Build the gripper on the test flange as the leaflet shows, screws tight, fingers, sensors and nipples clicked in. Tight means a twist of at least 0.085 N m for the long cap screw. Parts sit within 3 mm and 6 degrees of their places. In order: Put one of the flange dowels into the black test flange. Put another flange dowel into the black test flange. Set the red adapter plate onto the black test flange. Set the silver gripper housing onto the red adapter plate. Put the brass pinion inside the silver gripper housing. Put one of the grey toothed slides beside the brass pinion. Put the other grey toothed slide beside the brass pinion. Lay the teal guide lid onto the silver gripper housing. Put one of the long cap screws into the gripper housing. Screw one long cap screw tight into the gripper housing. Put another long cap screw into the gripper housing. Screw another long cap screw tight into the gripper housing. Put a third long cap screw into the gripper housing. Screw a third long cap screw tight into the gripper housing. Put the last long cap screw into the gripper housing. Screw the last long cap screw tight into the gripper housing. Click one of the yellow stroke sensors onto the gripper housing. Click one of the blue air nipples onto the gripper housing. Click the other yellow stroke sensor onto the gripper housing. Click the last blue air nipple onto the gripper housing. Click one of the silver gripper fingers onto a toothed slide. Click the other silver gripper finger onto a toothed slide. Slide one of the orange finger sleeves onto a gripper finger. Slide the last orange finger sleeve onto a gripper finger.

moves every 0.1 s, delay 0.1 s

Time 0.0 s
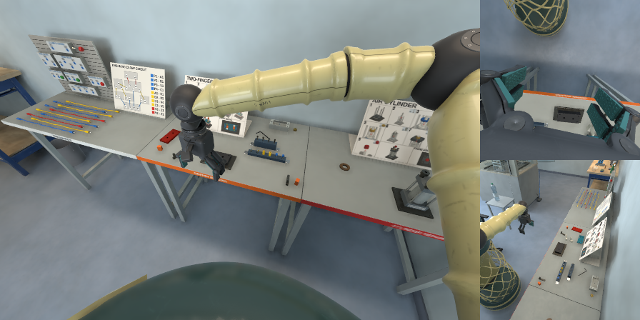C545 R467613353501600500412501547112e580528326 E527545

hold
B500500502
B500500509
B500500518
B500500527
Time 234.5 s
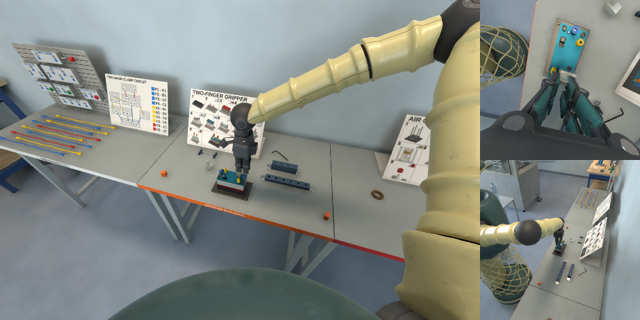C545 R500638377500600499531501595013e597517347 E494545

R499510498
R499513499
R499516499
R499517499
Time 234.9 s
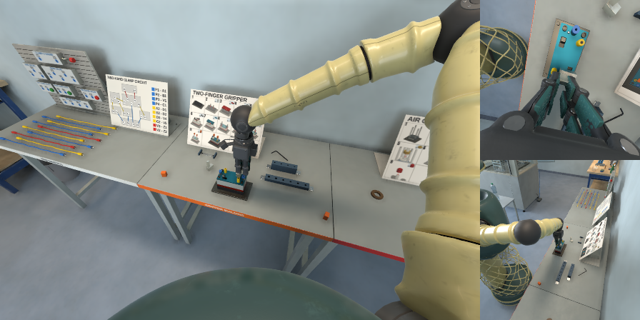C545 R500639378499600501531499595013e597517348 E494545

R500517500
hold
hold
hold
R501512499
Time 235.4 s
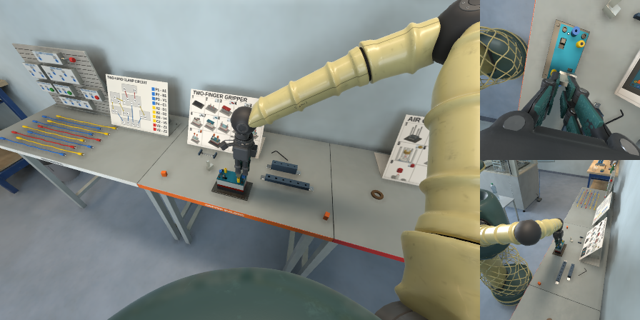C545 R500640378499600502531499595013e597518348 E494545

R501509499
R502503499
R503497499498500498500
R505493498
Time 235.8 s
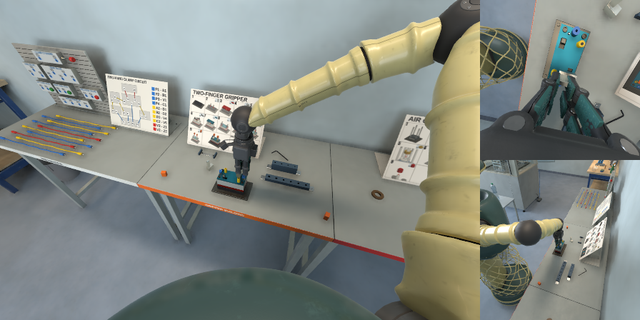C545 R500639377499600500531500595013e598517347 E494545

R506490498
R506492498
R505496499
hold
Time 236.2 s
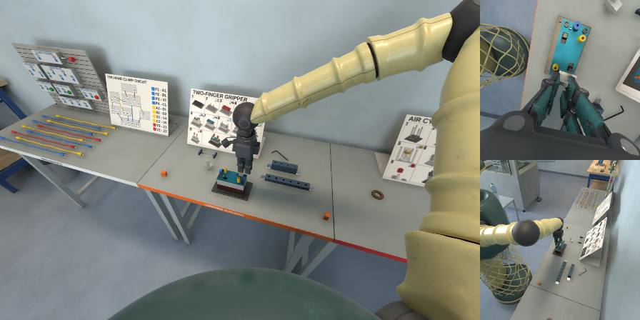C545 R503636376500600500531500595013e600516346 E494545

hold
hold
hold
R498500500
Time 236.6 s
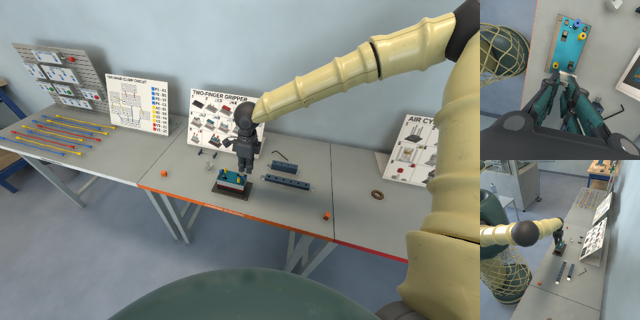C545 R503636376500600500531500595013e600516345 E494545

R496501501500500501500
R494502501500500502500
R493503501500499502500
R495504501501499502500
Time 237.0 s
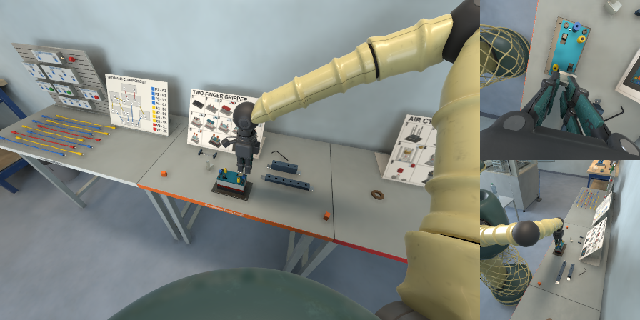C545 R501637376499600499531501595013e600517346 E494545

R497505501
R498506501
R499507500
R500509499
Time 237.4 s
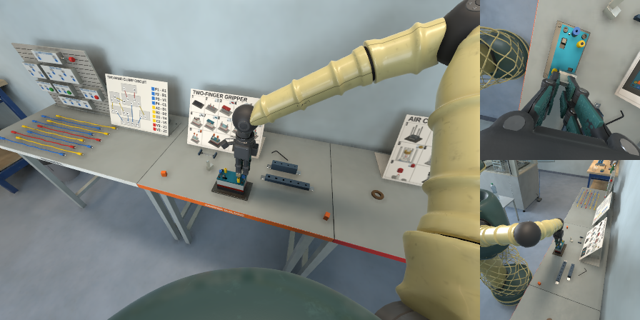C545 R500639377497600500530500595013e599518347 E494545

R499509499500501500500
R499508499
R499507500
R500505500
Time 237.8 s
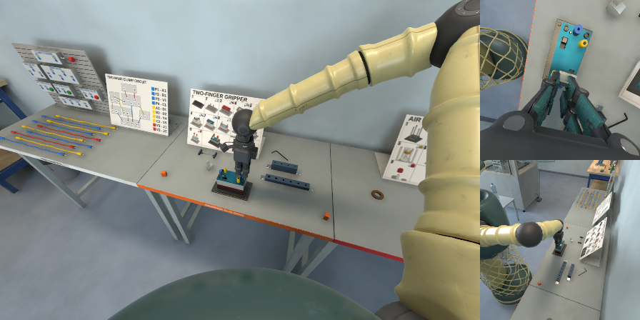C545 R500643377498600500531500595013e598520349 E494545

hold
R500503500
hold
hold
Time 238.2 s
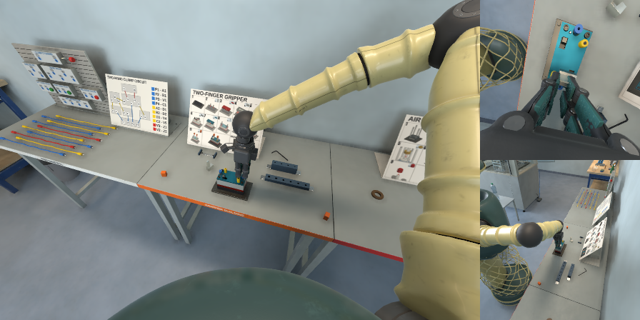C545 R500643377497600501531500595013e598520349 E494545

R500501500
R500500500
R500499500
R500498499
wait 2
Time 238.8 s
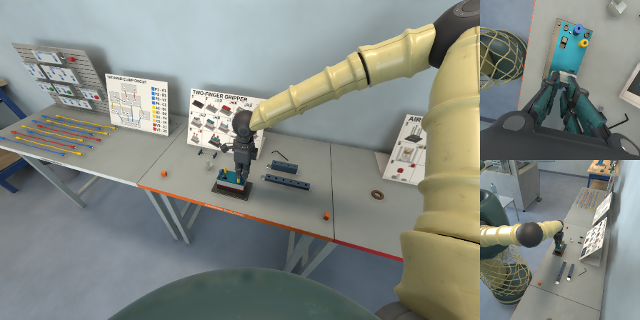C545 R500643377497600500531500595013e598520348 E494545

R500499500499500500500
R500500500
R500500500
R500500500500500500515
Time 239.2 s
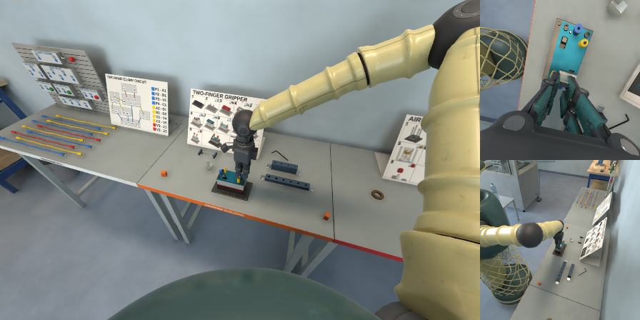C545 R500643377497600500531501595013e598520349 E494545

R499500500499500500509
hold
R500500500
hold
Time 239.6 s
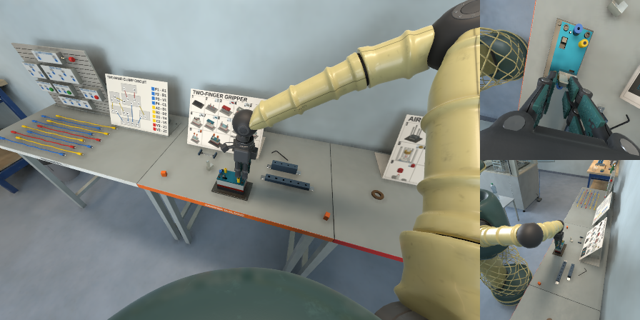C545 R500643377497600499531502595022e598520349 E494545

R500496499
R499492499
R499486500
R499481501
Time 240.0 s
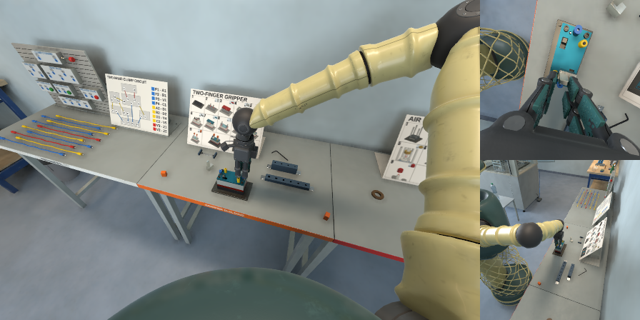C545 R500640377497600499531502595022e599519347 E494545

R498479502500498500500
R495481504500495499505
R486486513501488499500
R477493521500480500500
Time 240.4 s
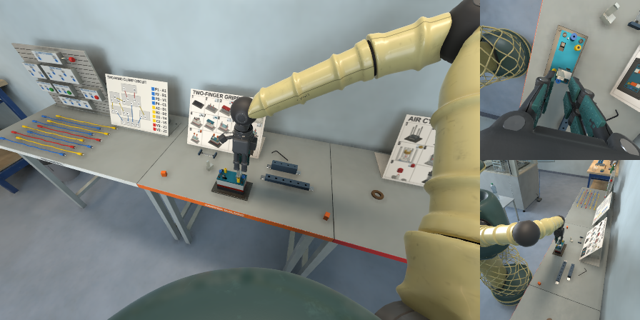C545 R497632380498600499521501598027e598516347 E494545

R471503529500474499500
R468510534501469499500
R466515534501468500500
R466518534501468500504
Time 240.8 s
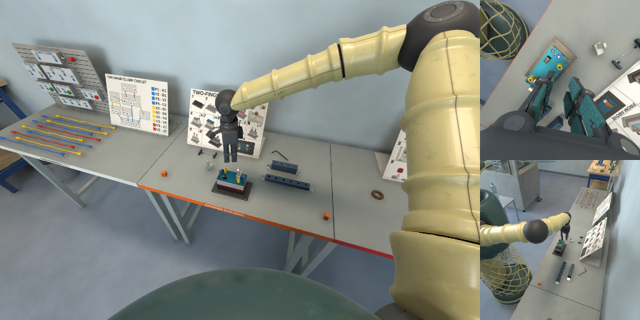C545 R484635394499600498477502597027e585526356 E494545

R466520534502468500500
R467521533502469500500
R470522530502472500500
R472521527502475501500
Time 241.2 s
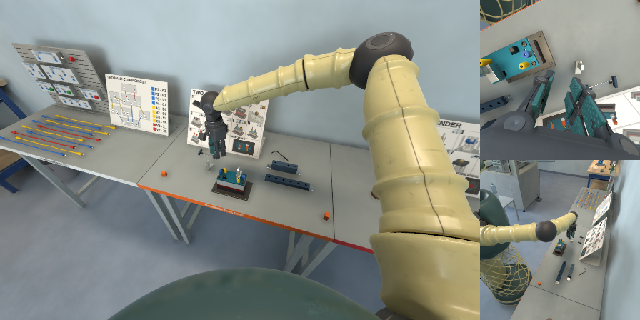C545 R470644409500600499436501577031e570539364 E494545

R480516520501481501500
R488510513501488500503
R494505506502494500500
hold
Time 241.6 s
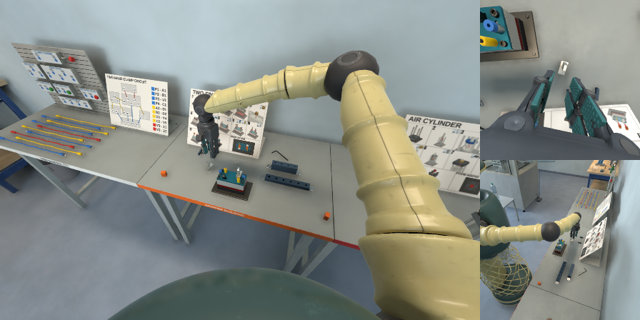C545 R464649415500600499422501562034e564546367 E494545

R500500500501500500496
hold
hold
R500499499
hold
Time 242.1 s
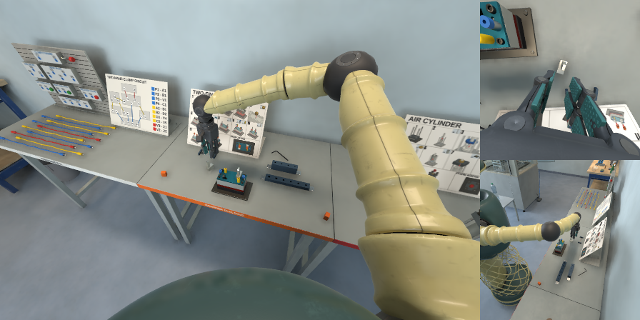C545 R463649415500600500421500562030e563546367 E494545

hold
hold
R499503499499500500503
R498507497499500500493
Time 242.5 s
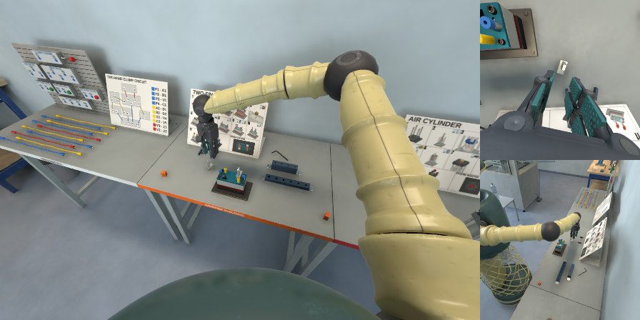C545 R464649415500600500421500562030e563546367 E494545

R497513495
R496517494500500499494
R497518496
R498518498
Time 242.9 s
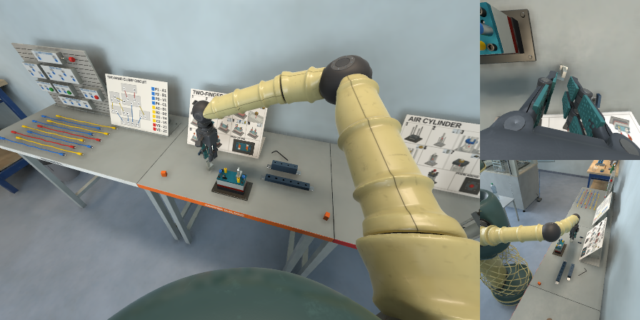C545 R462656413501600499421501562022e561549368 E494545

R500516499
R500513499
R500508500
R500504500
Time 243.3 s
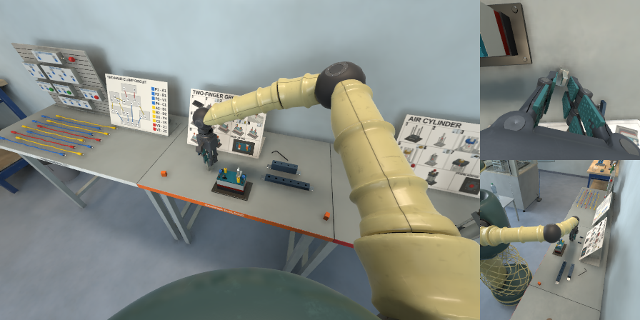C545 R462662413501600499421501562022e560553369 E494545

R500501500
R500500500500500500478
R500500500
hold
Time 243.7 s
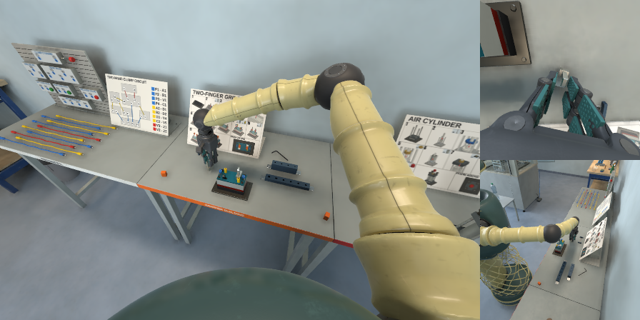C545 R462662413501600499421501562008e560553369 E494545

hold
hold
hold
R500496500
R500491499500501500500
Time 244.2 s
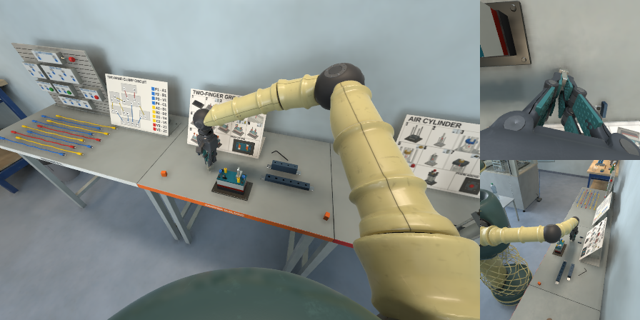C545 R462662413501600499421501562007e560553369 E494545

R500485498500504500500
R501481496500508500500
R503480492500516500500
R506482488500524500500
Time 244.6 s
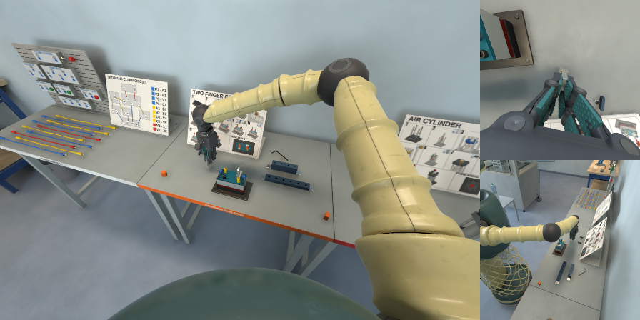C545 R462657412501600500425501567007e561549368 E494545

R507484485500530500500
R507484484500534500500
R507484484499535500500e506474492
R507485484499535500500
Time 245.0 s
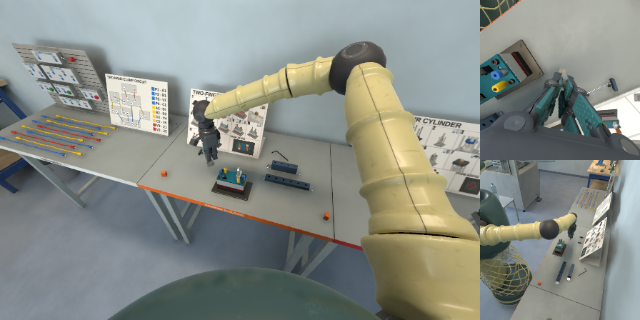C545 R465648405500600500468500595007e565536364 E494545

R507485484500535500500
R508485484500535500500
R508484483500535500500
R507485483500535500500
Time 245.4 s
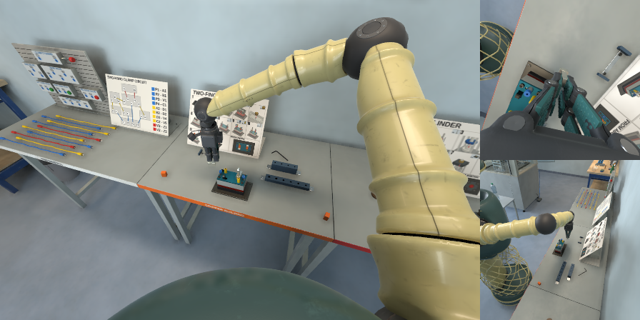C545 R469642398500600500521500598007e567525360 E494545

R507485484500535500500
R507485484499535500500
R507486484499535500500
R507488483500535500500e496472485
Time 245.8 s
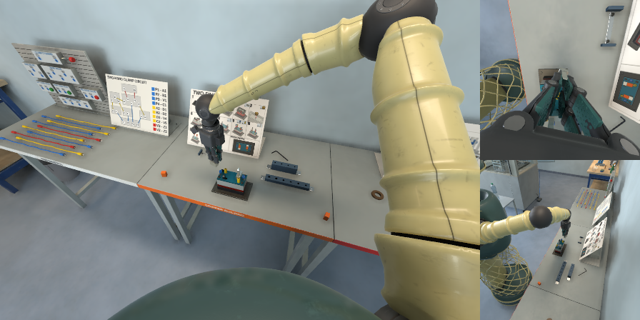C545 R472636390500600500569500573007e568514355 E494545

R507492483500535499500e493472484
R507496484500535499500e492475486
R508500484500535500500e491478487
R508503484500535500500e489479487
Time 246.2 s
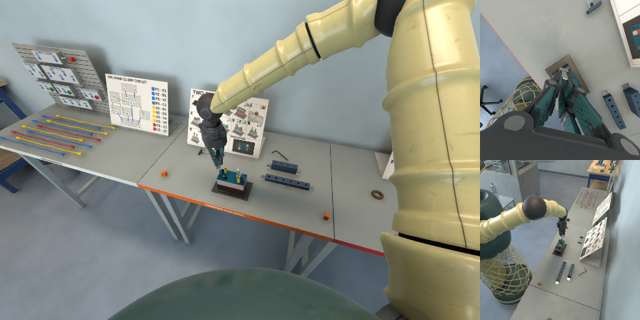C545 R476633383501600501596499527007e565503348 E494545

R507504484499534500500e486481488
R506505486499531500500e486483489
R504504489500523499500e488488492
R503503493500514499500e492493495
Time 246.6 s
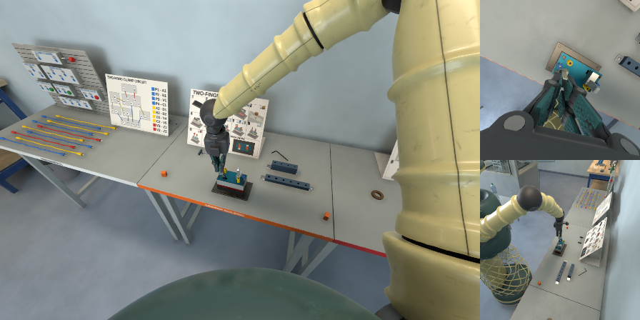C545 R479635377501600500598499478007e559495344 E494545

R502501497500507500500
hold
R499500500
R499500500
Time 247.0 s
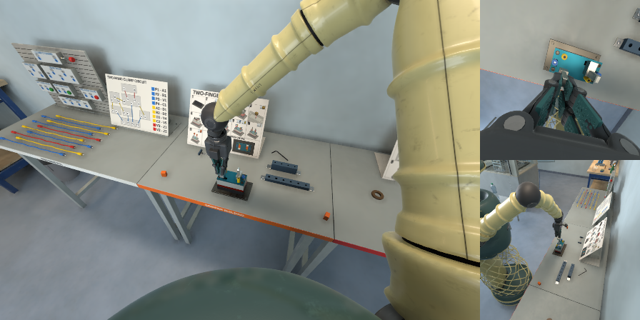C545 R479635375501600500595499469007e558494343 E494545

hold
R501500502
R501500504
R502501506499500501500
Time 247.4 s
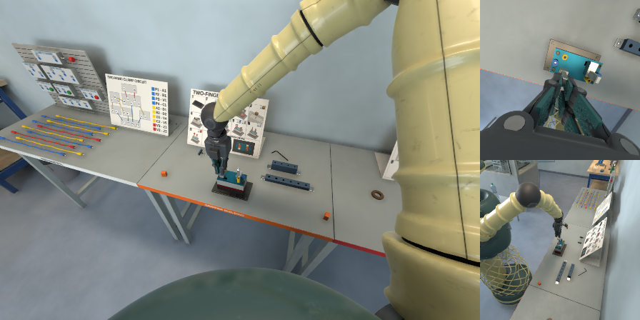C545 R479635376501600500595499469007e558495343 E494545

R502502507
R502504506
R501505503
R500505501
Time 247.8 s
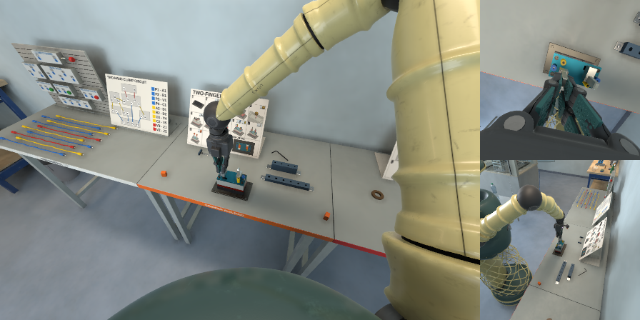C545 R480637379500600499595500469007e560497345 E494545

R500506500
R500508500
R500509500
R500509500
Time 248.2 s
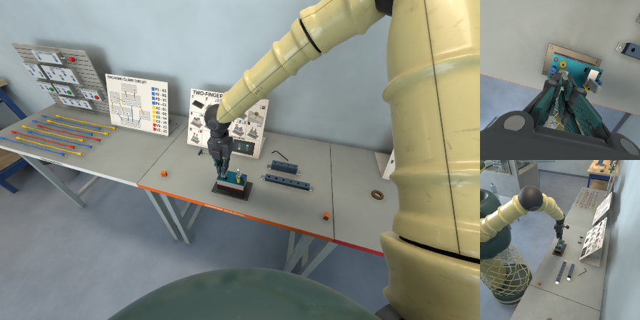C545 R480640379500600499595500469007e559499346 E494545

R500507500
R500505500
hold
hold
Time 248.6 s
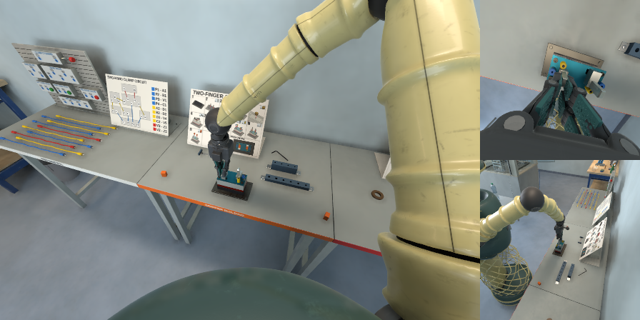C545 R480642379500600499595500469007e558500347 E494545

R500502500
R500500500
R500499500
R500498500
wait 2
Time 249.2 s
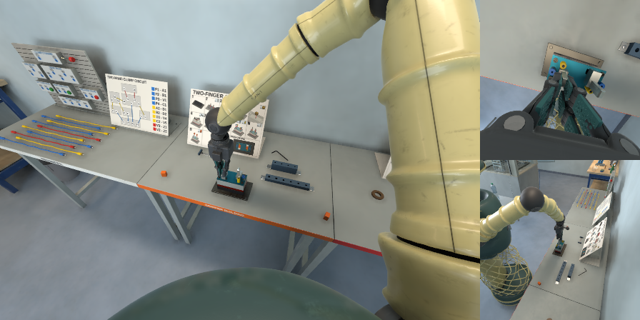C545 R480642379500600499595500469007e558500347 E494545

R499498500500500500515
R499498500500500500509
hold
hold
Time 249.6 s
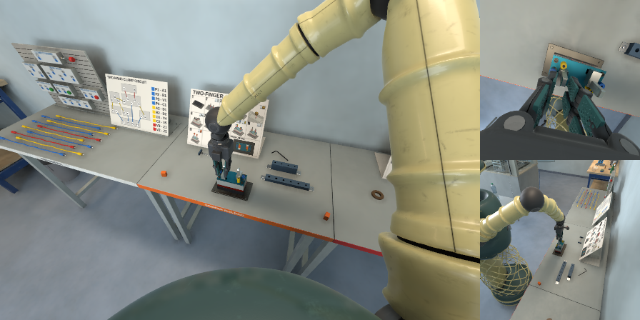C545 R480642379500600499595500469019e559500347 E494545

hold
hold
R500498500
R500494500
R500487500
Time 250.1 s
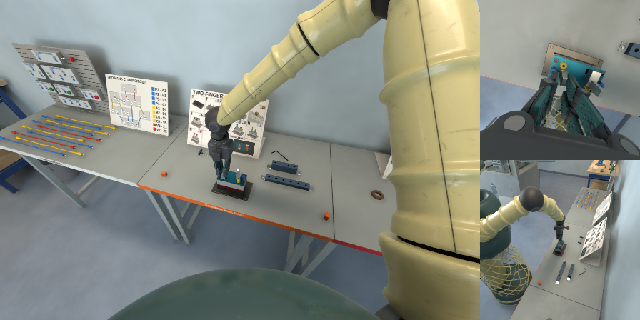C545 R480640379500600499595500469016e559499346 E494545

R500480499
R496478500500500500504
R490479502500499500500
R478487504500497500503
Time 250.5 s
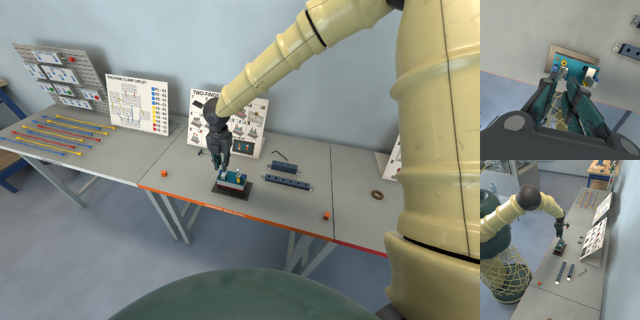C545 R479633379500600499595500469020e561496344 E494545

R464498506500496500500
R453506509500495500505
R447511509500494500500e456519513
R446515509500494500504e453522513
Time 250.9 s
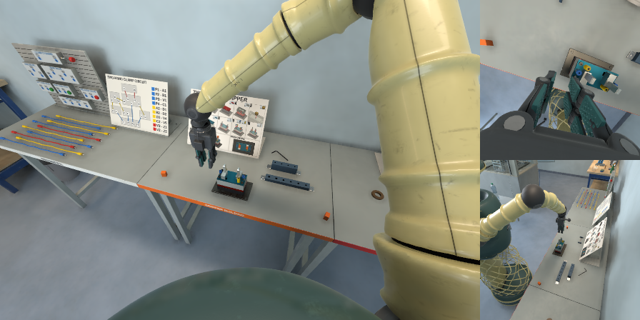C545 R459633383500600499597499477026e547501348 E494545

R446517509501494500500
R447519509501494501504
R447522509501493501500
R449524509501494501504
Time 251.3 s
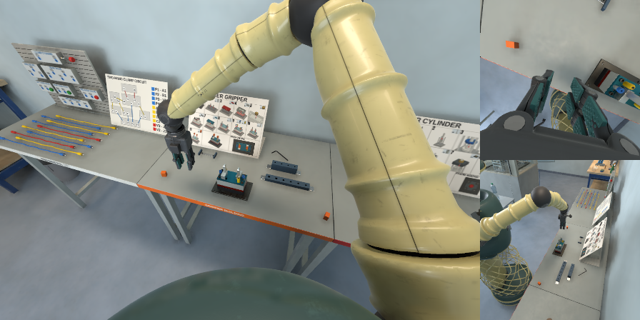C545 R436641388501600499599499487034e527514354 E494545

R450525509501494501500
R451526508501494501504
R454527508501495501500
R462524507501496501500e465530499
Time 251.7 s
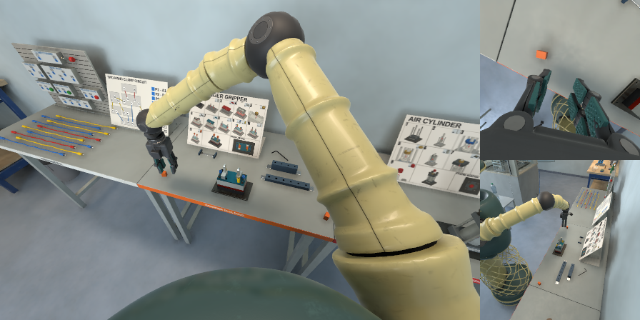C545 R414653392500600499600499495043e509531357 E494545

R474517505501497500500
R486509502
R495503501501499501500
R500500501501499501504
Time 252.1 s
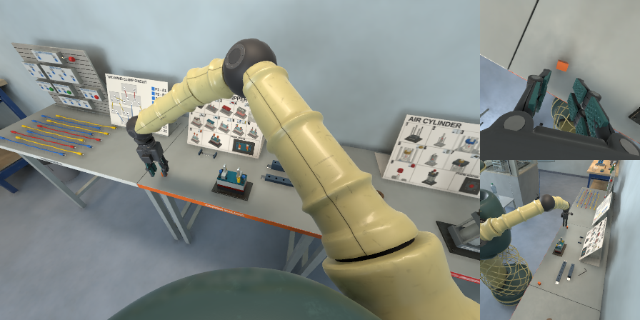C545 R407658393501600499600499498043e502537356 E494545

hold
R500500500500500500497
hold
hold
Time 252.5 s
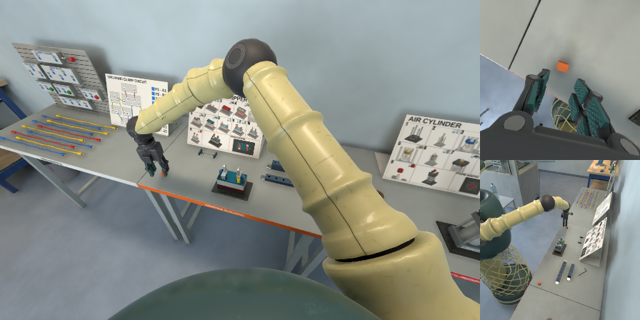C545 R407658393500600500600500499047e502537356 E494545

hold
hold
R499503502500500500496
R499508505500501500493
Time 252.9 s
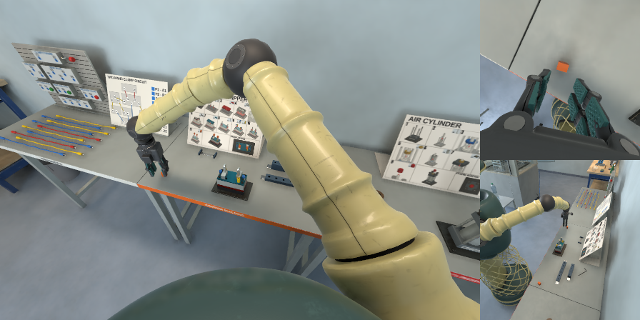C545 R407658394500600500600500499041e502538357 E494545

R498515507
R498519507
R498519505
R499516502
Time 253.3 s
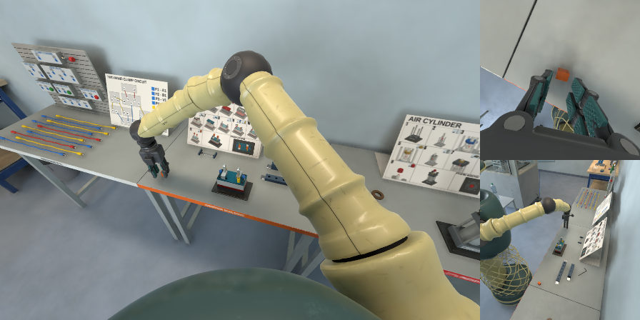C545 R406666397501600499600499498037e500545358 E494545

R500510500
R500506499500500500503
hold
hold
